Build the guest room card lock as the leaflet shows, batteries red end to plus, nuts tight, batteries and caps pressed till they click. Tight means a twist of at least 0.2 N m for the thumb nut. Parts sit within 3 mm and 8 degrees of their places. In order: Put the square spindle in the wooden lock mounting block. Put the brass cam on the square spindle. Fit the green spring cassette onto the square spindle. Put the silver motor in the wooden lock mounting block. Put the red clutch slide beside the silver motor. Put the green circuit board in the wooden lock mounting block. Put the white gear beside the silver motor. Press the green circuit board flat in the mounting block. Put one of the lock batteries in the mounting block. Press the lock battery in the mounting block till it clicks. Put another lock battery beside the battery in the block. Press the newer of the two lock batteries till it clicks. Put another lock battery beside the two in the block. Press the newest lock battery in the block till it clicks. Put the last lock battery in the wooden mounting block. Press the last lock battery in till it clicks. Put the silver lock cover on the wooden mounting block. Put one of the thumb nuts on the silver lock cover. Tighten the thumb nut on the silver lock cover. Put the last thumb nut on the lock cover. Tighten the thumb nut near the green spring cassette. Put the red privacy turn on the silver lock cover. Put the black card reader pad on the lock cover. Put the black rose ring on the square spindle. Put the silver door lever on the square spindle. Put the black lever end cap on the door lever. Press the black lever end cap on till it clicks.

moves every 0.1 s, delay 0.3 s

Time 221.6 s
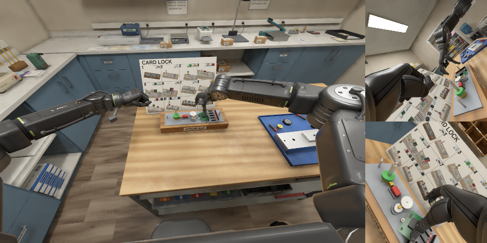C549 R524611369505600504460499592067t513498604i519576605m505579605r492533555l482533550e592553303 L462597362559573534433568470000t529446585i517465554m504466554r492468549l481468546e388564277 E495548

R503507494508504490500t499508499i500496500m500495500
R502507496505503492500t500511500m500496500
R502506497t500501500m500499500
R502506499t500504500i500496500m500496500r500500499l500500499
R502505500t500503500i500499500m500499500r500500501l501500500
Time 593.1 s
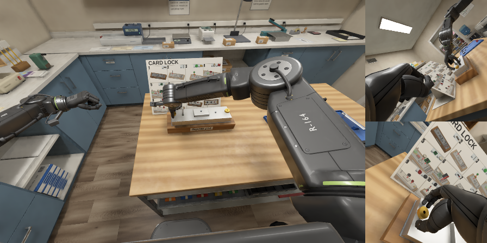C549 R488616365500600498495502600035t512516605i520563605m506563605r492534555l482533548e554543313 L409598358559573534433568470000t529446585i517465554m504466554r492468549l481468546e382564268 E495548

R501498501501441502500
R501498501501440503500
R501498501501440503500
R501499500500439503500
R500499498499443503500
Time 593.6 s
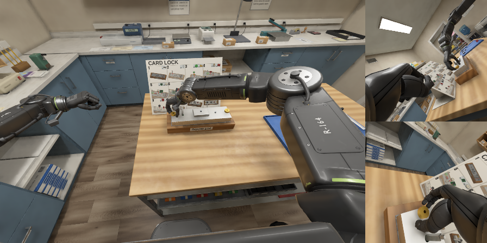C549 R489616365502600498423503564035t512516605i520563605m506563605r492534555l482533550e566548313 L409598358559573534433568470000t529446585i517465554m504466554r492468549l481468546e382564268 E495548

R500500497499452503500e460519502
R500499497500466502500e464507502
R500499498501481501500
R501498498
hold
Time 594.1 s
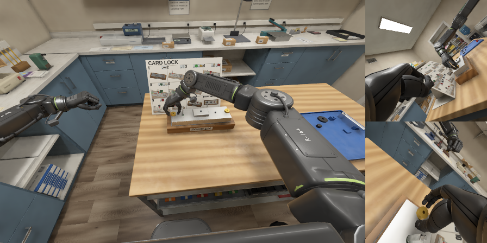C549 R488616365500600498400500492035t512516605i520563605m506563605r492534555l482533550e560563313 L409598358559573534433568470000t529446585i517465554m504466554r492468549l481468546e382564268 E495548

hold
R502499499500500500500
hold
hold
Rt500502500i500499500m500499500
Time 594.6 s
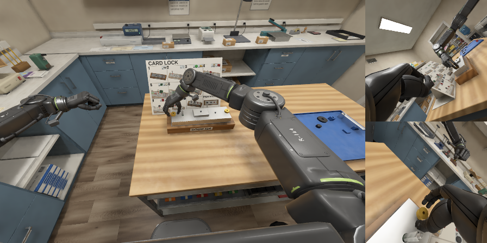C549 R488616365500600499402500480035t512516605i520563605m506563605r492534555l482533550e555563314 L409598358559573534433568470000t529446585i517465554m504466554r492468549l481468546e382564268 E495548

Rt500505500i500495500m500495500
hold
Rt500505500i500495500m500495500
Rt500504500i500495500m500495500
Rt500505500i500495500m500495500
Rt500499500i500495500m500495500
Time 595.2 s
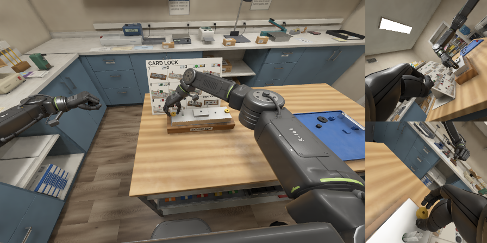C549 R489616365500600499402500480027t512519605i520559605m506559605r492534555l482533550e555563314 L409598358559573534433568470000t529446585i517465554m504466554r492468549l481468546e382564268 E495548

Rt501503499i500499499m500499499
Rt501509498i499497499m499498499r500500499l500500499
Rt502515496i499496498m499496498r500500497l501500498
R501499498t501515496i499495499m500495498
R500499498500507500500i499493498m500494498l501500498
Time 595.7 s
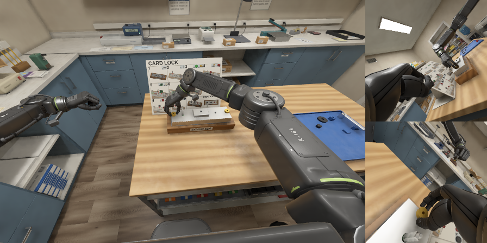C549 R488616365500600499402500480022t512520605i520554605m506555605r492534555l482533550e555563314 L409598358559573534433568470000t529446585i517465554m504466554r492468549l481468546e382564268 E495548

R500499498500516500500r500500498l501500498
R500499498500527500500r500500498
R501499498500536500500r500500498l500500498e530485498
R501499498500542500500
R501499498500545501500t502514496r500500498l500500498
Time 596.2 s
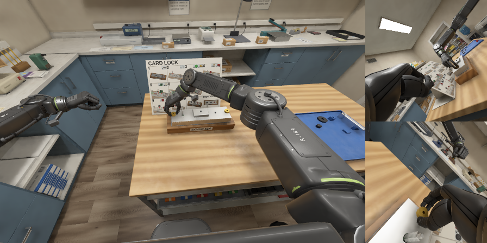C549 R488616365500600498401500487019t512523604i520554605m505554605r492534552l483533547e557563313 L409598358559573534433568470000t529446585i517465554m504466554r492468549l481468546e382564268 E495548

R501499498500545501500
R501498498500545501500e496456499
R501498498500546501500r500501498l500501499e486454498
R501499498500546500500e478460498
R501499498500546500500e476473499
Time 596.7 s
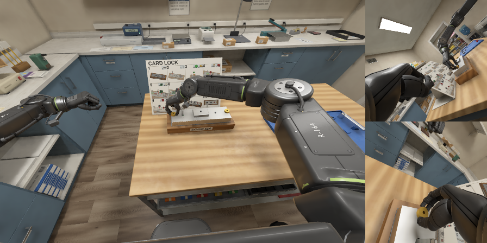C549 R488617365500600499409501541019t511523604i520554605m505554605r492534549l483533545e567554313 L409598358559573534433568470000t529446585i517465554m504466554r492468549l481468546e382564268 E495548

R501499499500546500500e477488501
R501499499500547500500e479503503
R500499499500547500500t504513497m500493497r500501499l500501499e480516504
R500499499500547500500e476519504
R501499498500546499500
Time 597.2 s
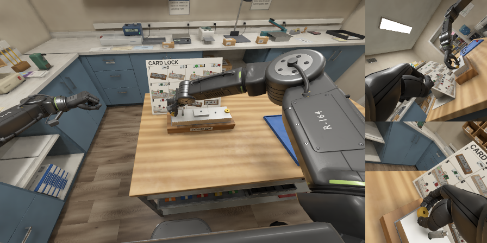C549 R489616365500600498451501587019t511523604i520554605m505555605r492535548l482534544e561539312 L409598358559573534433568470000t529446585i517465554m504466554r492468549l481468546e382564268 E495548

R501499498500540499500
R501499498500531499500e472503500
R501499498500520499500e479500499
R501499498
hold
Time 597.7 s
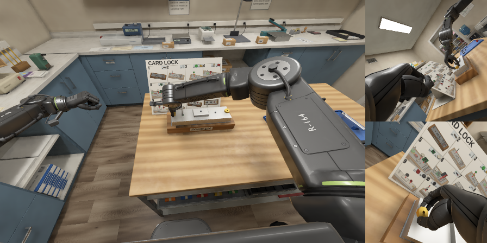C549 R488616365499600499512501599019t512523604i520554605m505555605r492536547l482535543e552544313 L409598358559573534433568470000t529446585i517465554m504466554r492468549l481468546e382564268 E495548

R501499498500501500500
hold
hold
Rt502508498i499496499m500496499
Rt500501500i500499500m500499500
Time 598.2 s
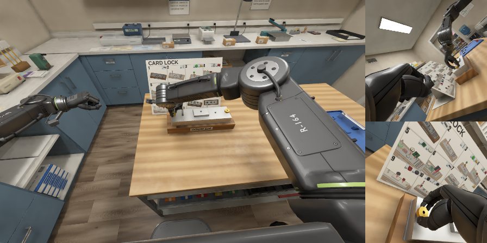C549 R488616365499600499529501596019t512523604i520554605m505555605r492536547l482535543e547543313 L409598358559573534433568470000t529446585i517465554m504466554r492468549l481468546e382564268 E495548

Rt500499500i500501500m500501500
Rt500498500i500501500m500501500
Rt500498500i500502500m500502500
Rt500497500i500502500m500502500
Rt500495500i500506500m500506500r500500501l500500501
Ri499505500r500499503l500499503
Rm500503500r500498506l501498504
Rl500499504
Rt501499500
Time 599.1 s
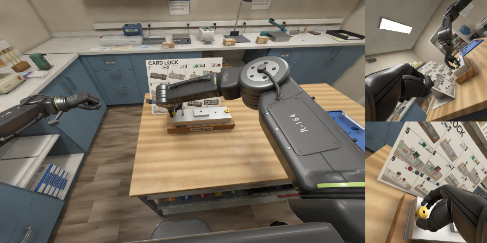C549 R488616365499600499529501596030t512518605i521560605m505561605r492535547l482535543e547543313 L409598358559573534433568470000t529446585i517465554m504466554r492468549l481468546e382564268 E495548

Rr500500502l500500502
R501500498500496500500r500500503l500499503
R502500498500485500500
R502500499500472500500e525506502
R502499499500457501500e537508501
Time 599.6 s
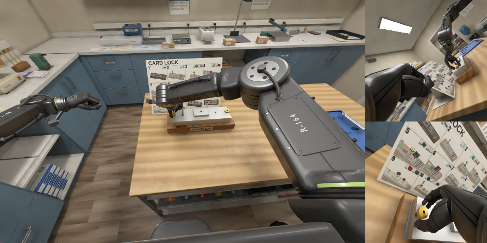C549 R488616365499600499529501596034t513516604i520562605m505563605r492534553l482533548e547543313 L409598358559573534433568470000t529446585i517465554m504466554r492468549l481468546e382564268 E495548

R502499499500448501500e540508500
R502499500500442501500e538507498
R502498500500440501500e532507497
R502499500500440502500
R501498500500440502500
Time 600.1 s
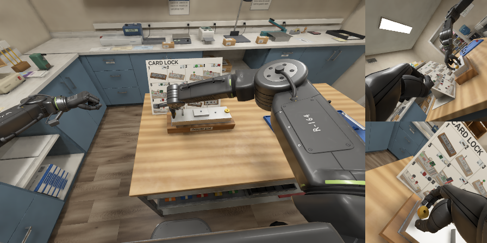C549 R488617365500600498481502598034t513516604i520562605m505563605r492534556l482532550e557545313 L409598358559573534433568470000t529446585i517465554m504466554r492468549l481468546e382564268 E495548

R501497501501440503500
R501497501501440503500
R501498501500439503500
R500499499499442503500
R500499498499452503500e458520503
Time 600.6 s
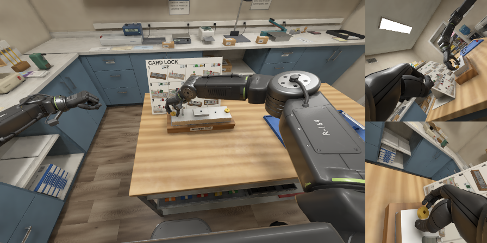C549 R489616365502600498414503551034t513516604i520562605m505563605r492534556l482532550e567551313 L409597358559573534433568470000t529446585i517465554m504466554r492468549l481468546e382564268 E495548

R499500497500465502500e462507502
R500499497501480501500
hold
R502498498500497500500
hold
